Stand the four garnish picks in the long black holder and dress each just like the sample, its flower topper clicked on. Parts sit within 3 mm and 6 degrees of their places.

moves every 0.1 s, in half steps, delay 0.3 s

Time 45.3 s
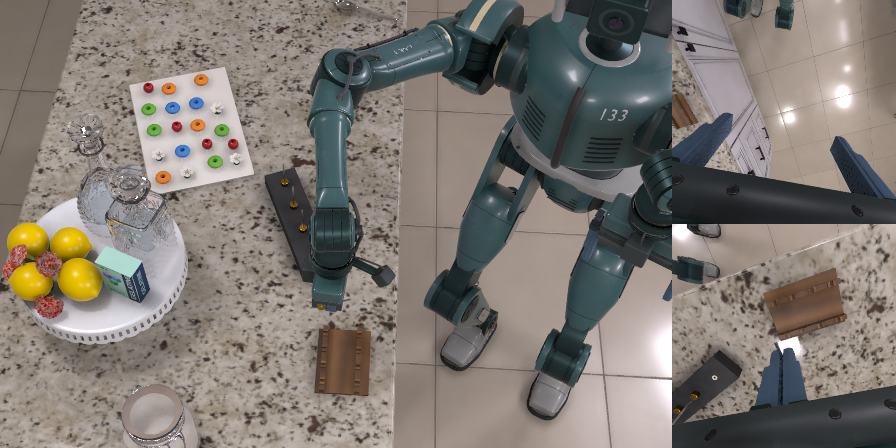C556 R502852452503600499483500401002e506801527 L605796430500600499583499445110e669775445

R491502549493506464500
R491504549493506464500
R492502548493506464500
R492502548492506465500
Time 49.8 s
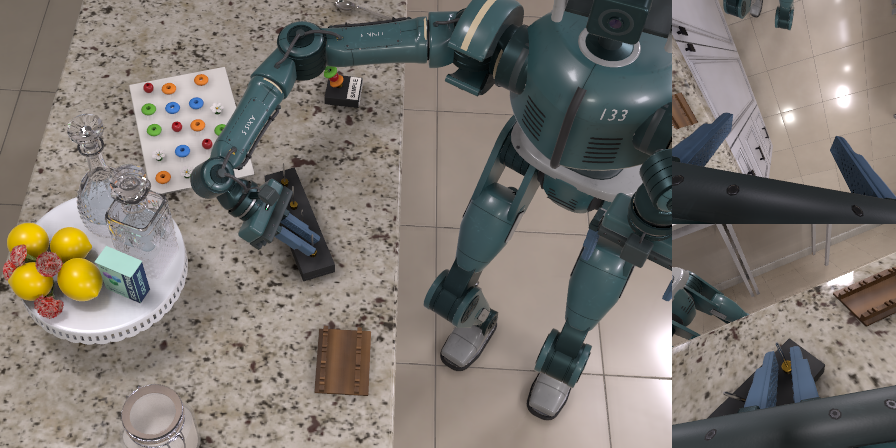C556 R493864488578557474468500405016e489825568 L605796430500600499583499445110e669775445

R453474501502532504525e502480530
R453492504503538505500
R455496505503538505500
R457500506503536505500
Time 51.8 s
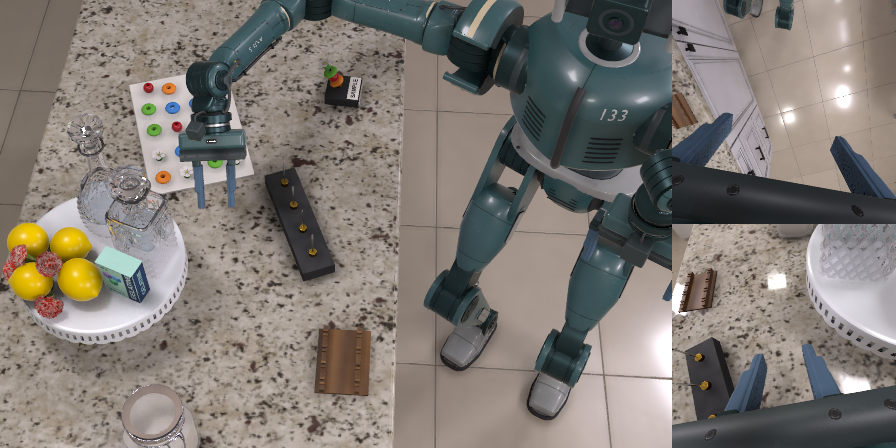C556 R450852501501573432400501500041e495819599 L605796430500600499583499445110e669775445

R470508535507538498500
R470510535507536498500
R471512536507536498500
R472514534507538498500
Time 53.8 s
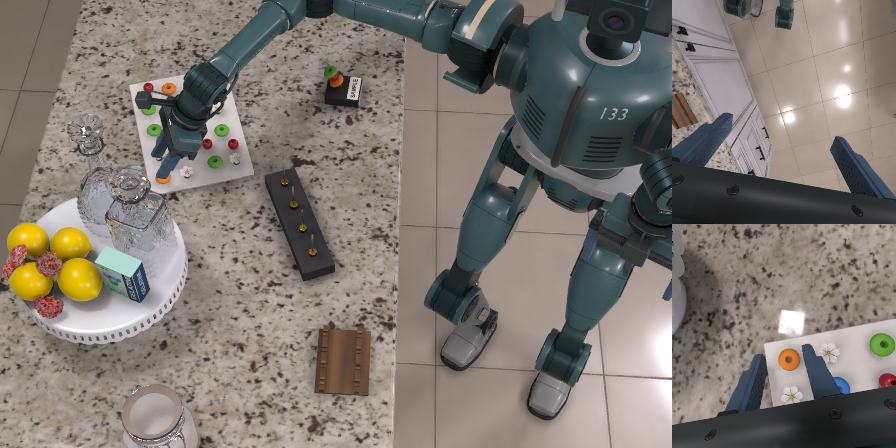C556 R421868537452587487474500597041e496820601 L605796430500600499583499445110e669774445

hold
hold
R500516497
R501530496
R501536496
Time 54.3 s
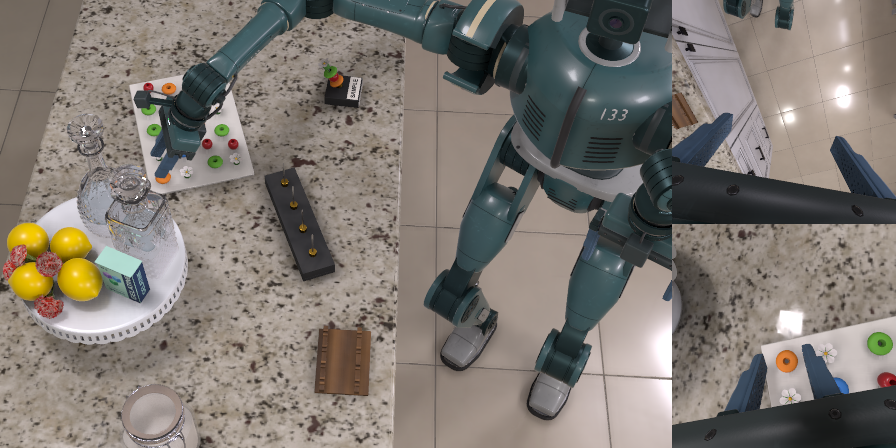C556 R420868537452587488476500597041e496820601 L605796430500600499583499445110e669775445

R500534497
R500526500
R500516500
R500508500
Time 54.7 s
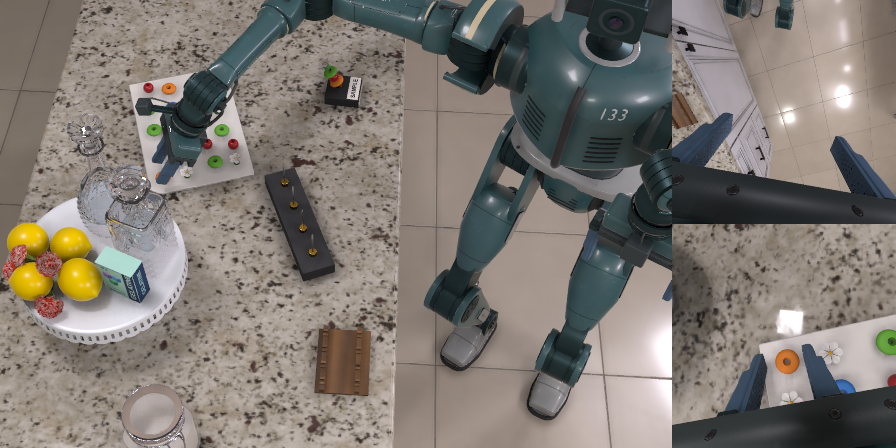C556 R420873537452587488476500597041e495820600 L605796430500600499583499445110e669775445

hold
R500502500500500500479
hold
hold
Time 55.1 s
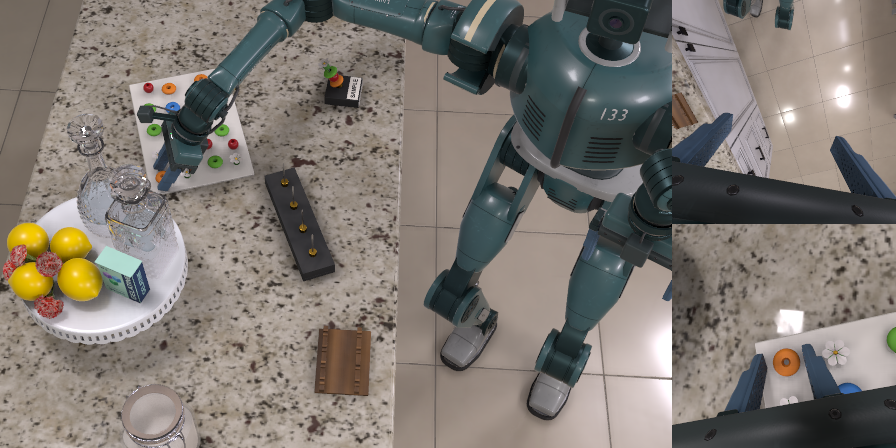C556 R420877537452587488476500597041e495821600 L605796430500600499583499445110e669775445

hold
R500498500
R500482500
R498462499500500500490
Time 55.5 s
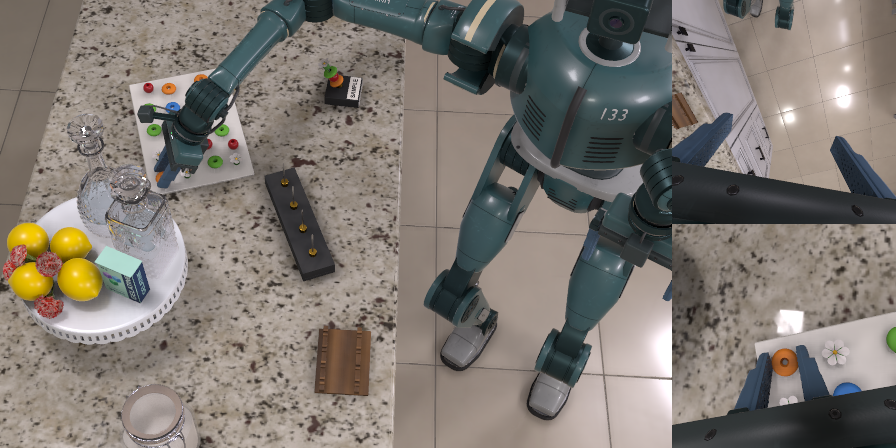C556 R420877537451587488476500597028e495821600 L605796430500600499583499445110e669775445

R498458499
R498470499
R498484499
hold
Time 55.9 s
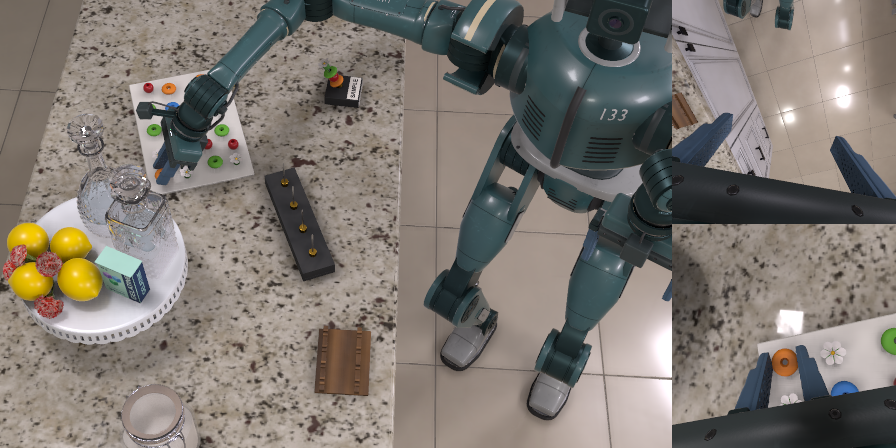C556 R420873537452587488476500597027e495820600 L605796430500600499583499445110e669775445

hold
hold
hold
hold
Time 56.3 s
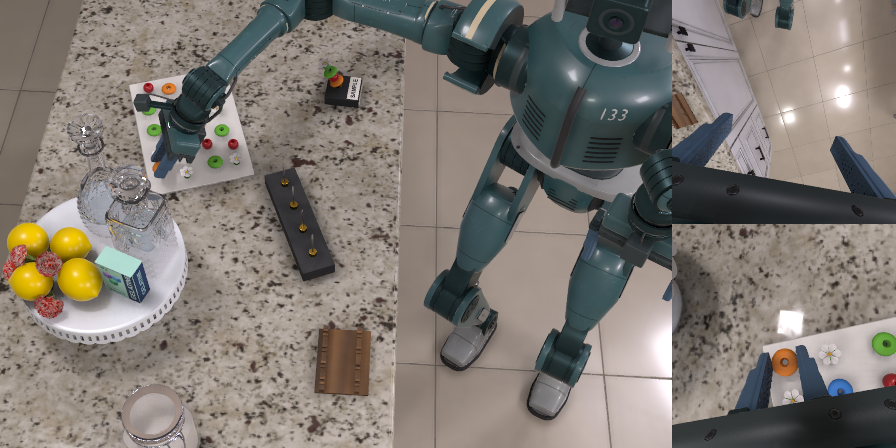C556 R420869536452587488476500597027e495820600 L605796430500600499583499445110e669775445

R519484489500498500500
R537468476500494500500
R558452462500490500500
R573442453500486500500
R581444450500486500500
R584450447501484498500
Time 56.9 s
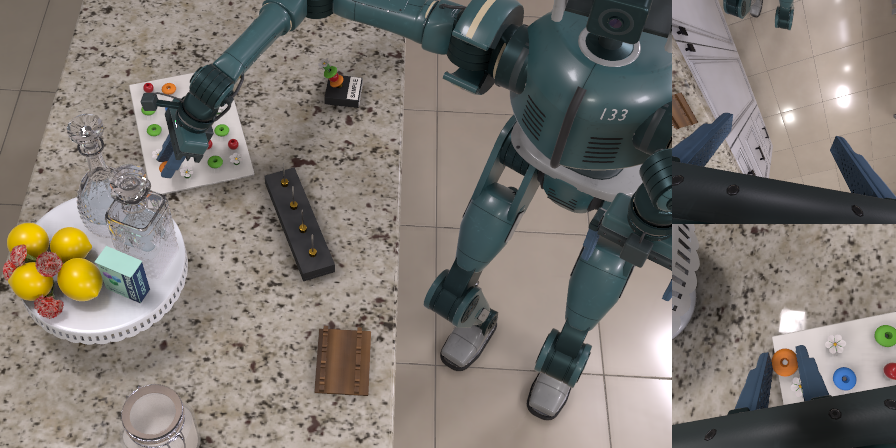C556 R425864533452586486473500596027e496820601 L605796430500600499583499445110e669775445

R587464442501484498500e497486485
R590476439498484499500e494484482
R592488436498482499500
R594496437501482498500
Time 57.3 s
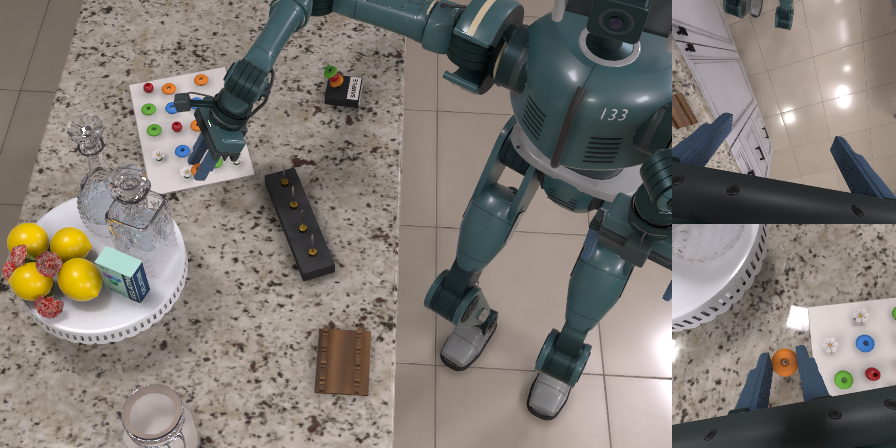C556 R443853522453586481462500593027e496818601 L605796430500600499583499445110e669775445

R597498437501482498500
R598498435500482500500
R598498435500482500500
R597498439501484498500e489476443
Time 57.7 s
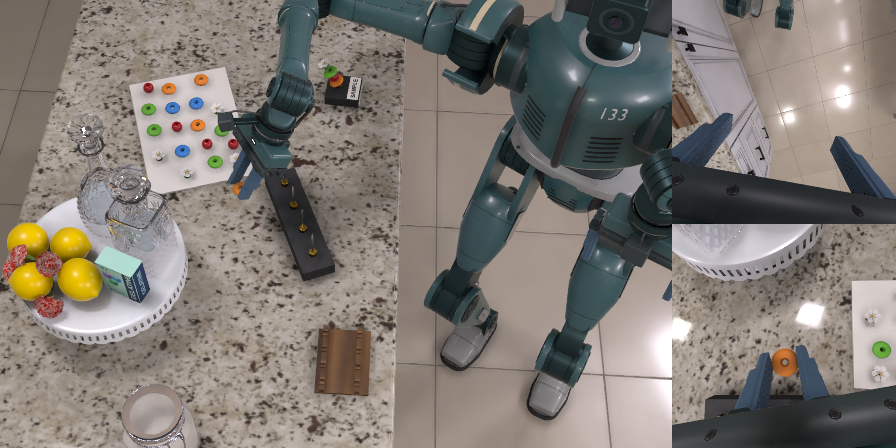C556 R463850508456587475451500587027e494816596 L605796430500600499583499445110e669775445

R587500446498486499500
R569502455498488499500
R542512473500492500500
R521518486500496500500
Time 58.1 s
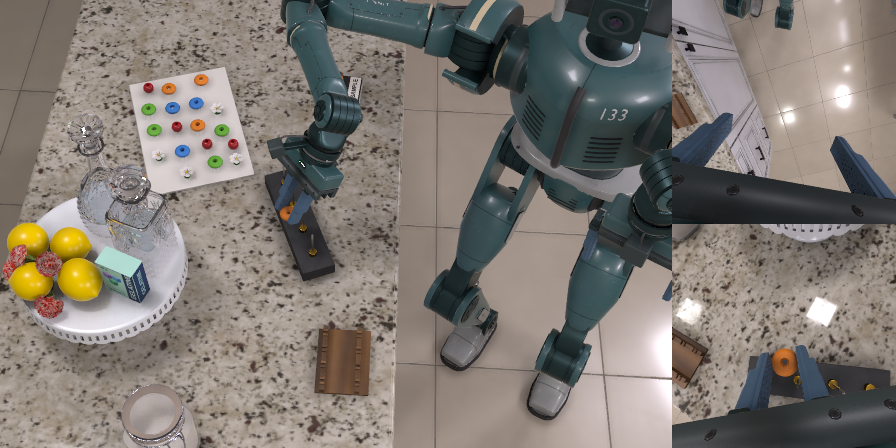C556 R484850494460587471440500580027e491812585 L605796430500600499583499445110e669775445

R508514496
hold
hold
hold
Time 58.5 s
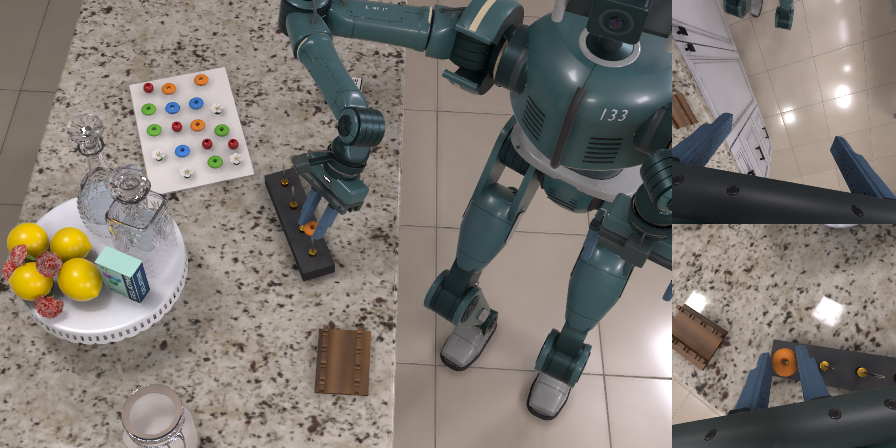C556 R492853489461586468437500577027e490811577 L605796430500600499583499445110e669775445

R497504497
R495510496
R496518499
R497526500
R500540500
